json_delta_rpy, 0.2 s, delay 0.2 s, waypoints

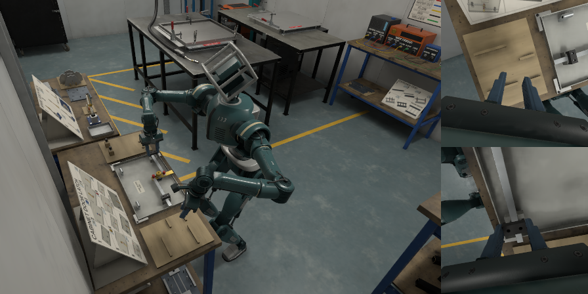R 404 -150 65, -1 0 -100, 100 -4 -1, 39. L 480 337 138, 32 -21 -92, -53 -85 0, 30. Base. Camera 813 1014 1055, -46 -64 -62, -83 55 5

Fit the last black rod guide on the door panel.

{"right": {"position": {"x": 0.3, "y": -1.8, "z": -8.8}, "grip": 0.01}, "left": {"position": {"x": -0.1, "y": 0.2, "z": 0.0}}, "base": {"forward": -0.6, "left": 0.1, "turn_left": 0.0}}
